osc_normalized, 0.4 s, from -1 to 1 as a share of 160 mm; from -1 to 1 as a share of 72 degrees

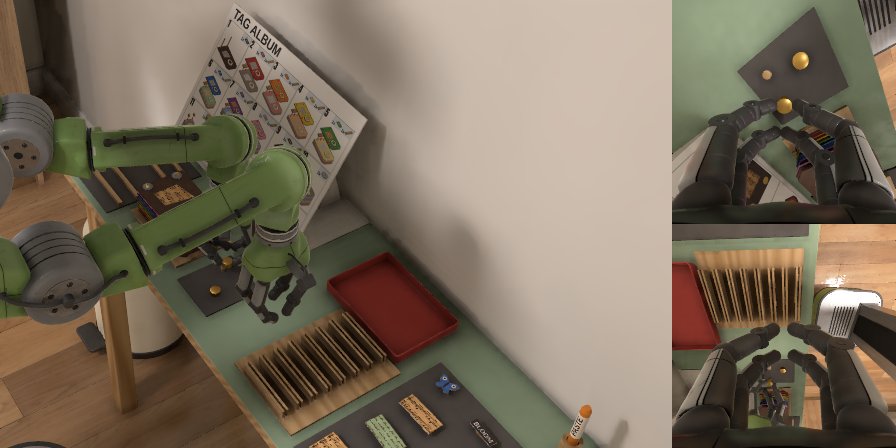R 476 -204 160, 0 0 -100, -100 -7 0, 7, tips 19 -12 146, 18 12 147, -18 12 147, -18 -12 147. L 520 26 39, 0 0 -100, -85 53 0, 14, tips 19 15 146, 18 -15 146, -18 -11 145, -18 4 145. Base. Camera -11 -1001 1239, 43 58 -70, 84 -53 8

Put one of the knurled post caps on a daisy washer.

[0.000, 0.000, 0.000, 0.000, 0.000, 0.000, 0.88, 0.000, 0.000, 0.000, 0.000, 0.000, 0.000, 0.000, 0.000, 0.000, 0.000, 0.000, 0.000, 0.013, 0.194, 0.345, -0.002, 0.004, -0.142, 1.00, 0.000, -0.008, 0.001, 0.000, 0.006, -0.001, 0.000, 0.006, -0.005, 0.000, 0.000, 0.000, 0.000, 0.000, 0.000]
